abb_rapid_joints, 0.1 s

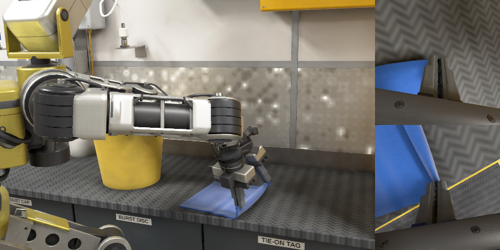R joints 83 11 -111 74 -102 55 -137, 527 -10 49, 24 11 -96, 44 -90 1, 3. L joints 75 9 -103 38 76 -38 57, 692 116 48, 54 -10 -83, 21 -95 25, 3. Torso joints 104. Camera -24 -999 561, 36 90 -24, 92 -38 -4
T_ROB_R: MoveAbsJ [82.9,11.1,-110.9,73.5,-102.2,55.3,-137.0], vmax, fine, tool0;
T_ROB_R: g_MoveTo 2.9;
T_ROB_L: MoveAbsJ [74.9,9.4,-103.3,37.8,75.9,-37.9,56.6], vmax, fine, tool0;
T_ROB_L: g_MoveTo 3.1;
Set_torso [104.3];

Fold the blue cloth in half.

T_ROB_R: MoveAbsJ [82.0,10.7,-111.2,72.2,-102.4,55.1,-136.9], vmax, fine, tool0;
T_ROB_R: g_MoveTo 3.5;
T_ROB_L: MoveAbsJ [73.6,7.2,-102.5,33.6,77.0,-37.0,52.7], vmax, fine, tool0;
T_ROB_L: g_MoveTo 3.5;
